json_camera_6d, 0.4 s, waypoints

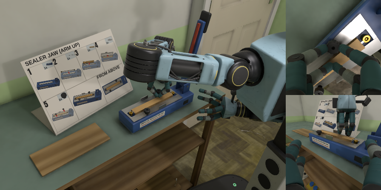R 233 37 1048, -98 -13 13, 18 -60 78, 112, tips 19 -66 131, 19 66 131, -19 66 131, -19 -66 131. L 67 -10 1110, -4 79 61, 99 10 -7, 17, tips 19 16 131, 19 -17 131, -19 -6 127, -19 4 127. Base. Camera 757, 4 -79 -62
{"right": {"position": [0.233, 0.037, 1.048], "rotation": [0.023, -0.786, -0.618, 0.185, -0.604, 0.775], "gripper": 0.112, "thumb": [0.019, -0.066, 0.131], "index": [0.019, 0.066, 0.131], "middle": [-0.019, 0.066, 0.131], "ring": [-0.019, -0.066, 0.131]}, "left": {"position": [0.067, -0.010, 1.110], "rotation": [0.118, -0.606, 0.787, 0.992, 0.101, -0.071], "gripper": 0.017, "thumb": [0.019, 0.016, 0.131], "index": [0.019, -0.017, 0.131], "middle": [-0.019, -0.006, 0.127], "ring": [-0.019, 0.004, 0.127]}, "base": [0.000, 0.000, 0.000]}

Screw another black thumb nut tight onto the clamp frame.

{"right": {"position": [0.233, 0.037, 1.048], "rotation": [0.023, -0.785, -0.619, 0.185, -0.606, 0.774], "gripper": 0.112, "thumb": [0.019, -0.066, 0.131], "index": [0.019, 0.066, 0.131], "middle": [-0.019, 0.066, 0.131], "ring": [-0.019, -0.066, 0.131]}, "left": {"position": [0.063, -0.011, 1.111], "rotation": [0.314, -0.576, 0.755, 0.949, 0.221, -0.226], "gripper": 0.002, "thumb": [0.018, -0.007, 0.120], "index": [0.018, 0.017, 0.111], "middle": [-0.019, 0.014, 0.114], "ring": [-0.019, -0.017, 0.114]}, "base": [0.000, 0.000, 0.000]}
